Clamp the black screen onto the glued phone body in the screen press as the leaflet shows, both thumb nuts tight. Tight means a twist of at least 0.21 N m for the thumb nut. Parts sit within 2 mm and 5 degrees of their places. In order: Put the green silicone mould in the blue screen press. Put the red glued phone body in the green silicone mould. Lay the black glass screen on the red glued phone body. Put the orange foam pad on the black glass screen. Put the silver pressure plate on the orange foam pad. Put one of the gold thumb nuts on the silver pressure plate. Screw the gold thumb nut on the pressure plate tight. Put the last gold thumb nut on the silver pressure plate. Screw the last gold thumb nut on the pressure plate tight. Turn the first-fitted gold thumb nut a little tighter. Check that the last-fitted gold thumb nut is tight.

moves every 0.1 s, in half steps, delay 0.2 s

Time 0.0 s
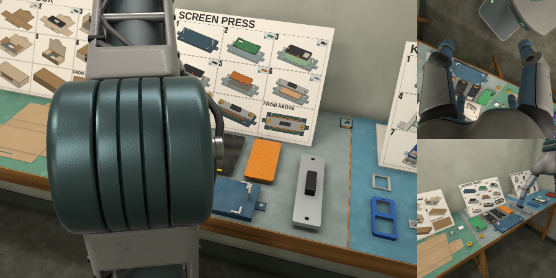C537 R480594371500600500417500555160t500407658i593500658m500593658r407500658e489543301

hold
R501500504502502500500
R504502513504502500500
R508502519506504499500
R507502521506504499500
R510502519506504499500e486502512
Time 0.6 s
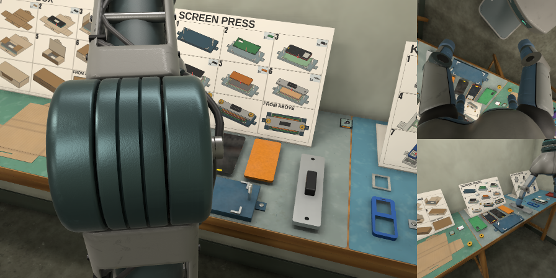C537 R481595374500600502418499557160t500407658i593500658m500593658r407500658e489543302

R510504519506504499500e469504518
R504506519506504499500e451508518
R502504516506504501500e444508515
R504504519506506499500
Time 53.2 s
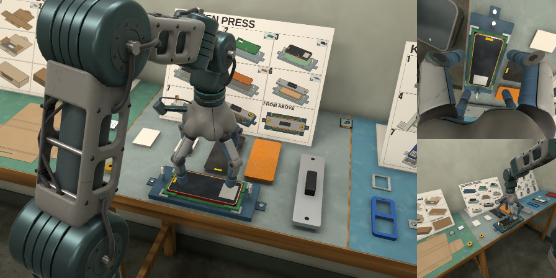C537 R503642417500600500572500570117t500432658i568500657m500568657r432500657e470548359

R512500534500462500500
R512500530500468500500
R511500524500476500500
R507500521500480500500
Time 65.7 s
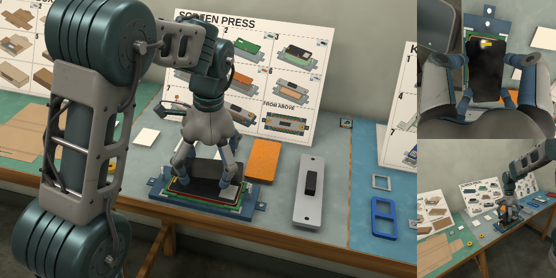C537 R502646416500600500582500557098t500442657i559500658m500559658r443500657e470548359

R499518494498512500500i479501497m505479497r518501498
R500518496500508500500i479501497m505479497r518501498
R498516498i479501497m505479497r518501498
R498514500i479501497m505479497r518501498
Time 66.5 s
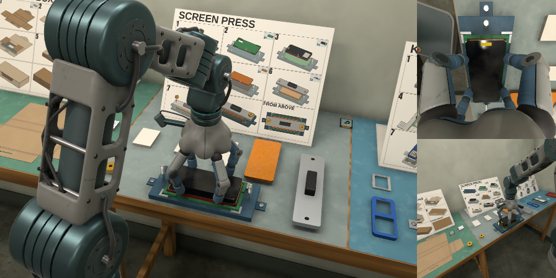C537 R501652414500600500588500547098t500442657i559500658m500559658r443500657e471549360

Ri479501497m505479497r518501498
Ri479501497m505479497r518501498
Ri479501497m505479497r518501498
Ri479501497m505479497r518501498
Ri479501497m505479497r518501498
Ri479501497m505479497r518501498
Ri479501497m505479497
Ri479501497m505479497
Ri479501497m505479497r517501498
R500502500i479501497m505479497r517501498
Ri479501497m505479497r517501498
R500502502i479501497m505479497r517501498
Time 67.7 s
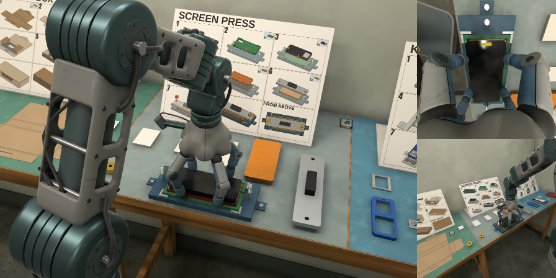C537 R501653414500600500588500547098t500442657i559500658m500559658r443500657e471549361

R502502502i479501497m505479497r517501498
R502504500i479501497m505479497r517501498
R502504500i479501497m505479497r517501498
Ri479501497m505479497r517501498
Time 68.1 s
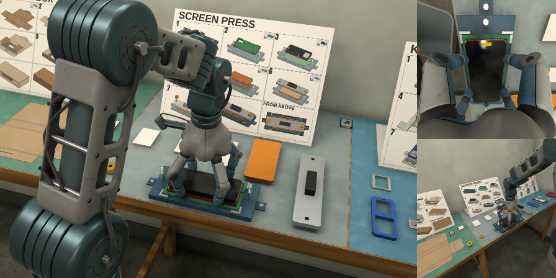C537 R501654414500600500588500547098t500442657i559500658m500559657r443500657e471549361

Ri479501497m505479497r517501498
Ri479501497m505479497r517501498
Ri479501497m506479497r517501498
Ri479501497m506479497r517501498
Ri479501497m506479497r517501498
Ri479501497m506479497r517501498
Ri479501497m506479497r517501498
Ri479501497m506479497r517501498
Ri479501497m506479497r517501498
Rt500509500i482501497m506482497r515501498
Rt500508500i483501498m506483498r513501499
Rt500504500i491500499m503491499r507500499
Rt500501500i499500500m500499500r501500500
Rt500498500i502500500m500502500r498500500
Ri502500500m500502500r498500500
hold
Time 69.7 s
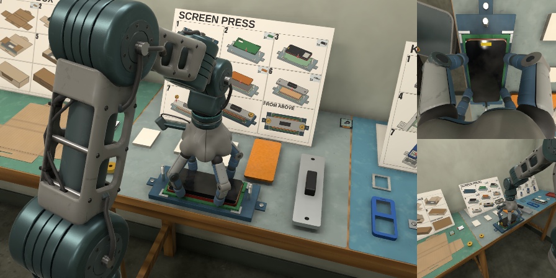C537 R501654414500600500588500547102t500440657i561500657m500561657r440500657e471549361

Rt500497500i503500500m500503500r498500500
Rr498500500
Ri503500500r497500500
Rt500495500m500503500r495500500
Rm500501500r497500500
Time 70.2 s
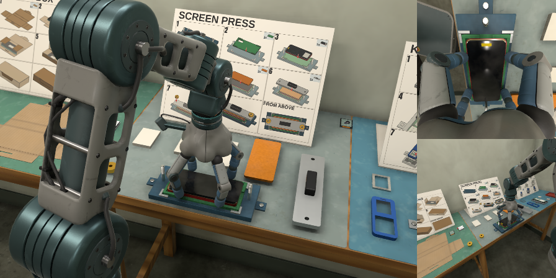C537 R501654414500600500588500547107t500438657i563500657m500564657r438500657e471549361

Rt500495500i501500500
Rt500499500
Rt500498500i504500500m500503500r497500500
Rt500499500
Ri503500500
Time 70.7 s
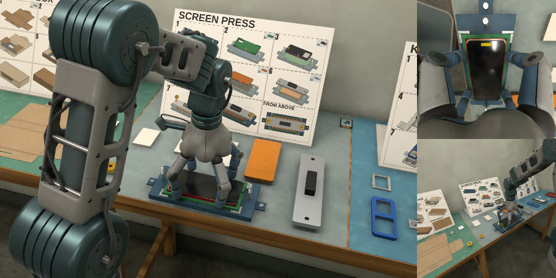C537 R501654414500600500588500547116t500432657i567500658m500567657r433500657e471549361

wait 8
R500498498t500502500i498500500m500498500r503500500
R500496498500502500500t500505500i494500500m500494500r507500500
Rt500506500i490500500m500489500r506500500
Rt500506500i495500500m500495500r506500500
Rt500506500i495500500m500495500r506500500
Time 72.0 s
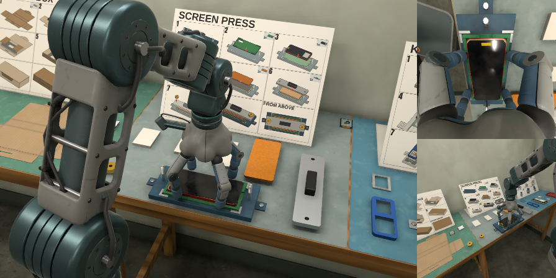C537 R501653414500600500588500547108t500436657i563500658m500563657r437500657e471549361

Rt500501500i499500500m500498500r502500500
Rt500504500i494500500m500493500r505500500
R500500500i493500500r505500500
hold
Rt500504500i494500500m500494500r505500500
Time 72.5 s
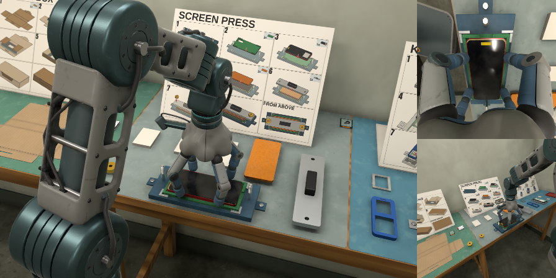C537 R501653414500600500588500547099t500441657i559500658m500559658r442500657e471549361

hold
Ri497500500m500497500r503500500
Rt500501500i499500500m500499500r501500500
R500500500
R500496500i501500500m500500499r499500500
R500496500t500499500
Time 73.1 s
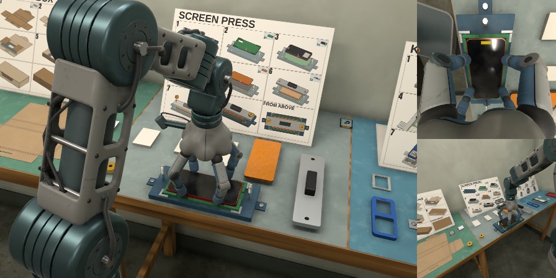C537 R501653414500600500588500547091t500444657i555500658m500555658r445500657e471549361

R500494500t500499500m500501500
R500488500t500497500i503500499m500503500r497500500
R500484500t500494501i507500500m500507501r493500501
R500488500t500491500i510500500m500510500r490500500
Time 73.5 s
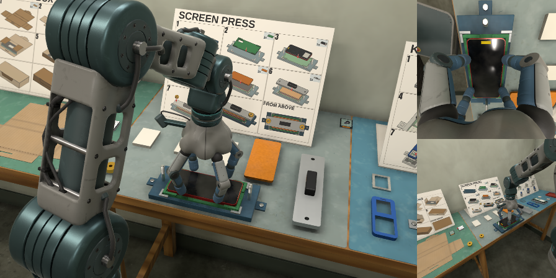C537 R501651414500600500588500547093t500443657i556500658m500556657r444500657e471549360

hold
Rm500505500
hold
hold
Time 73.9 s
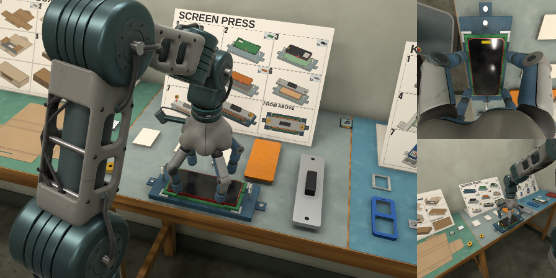C537 R501650414500600500588500547112t500435657i565500658m500565658r435500657e470548360

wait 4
R500488500500496500500
R502476502500492500500
R502472502500488500500e491498493
R504476502500486500500
R503482504500484500500
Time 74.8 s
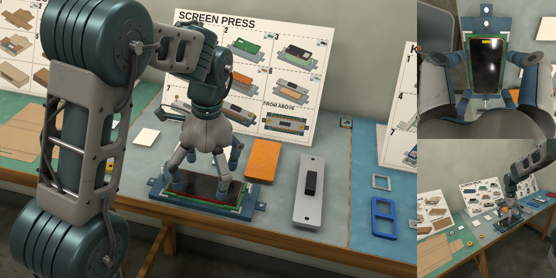C537 R501646414500600500587500550112t500435657i565500658m500565658r435500657e469548358

R507488509500480500500t500499500i501500500m500501500r499500500
R511494511500474500500
R516494516500470500500
R524494517500468500500
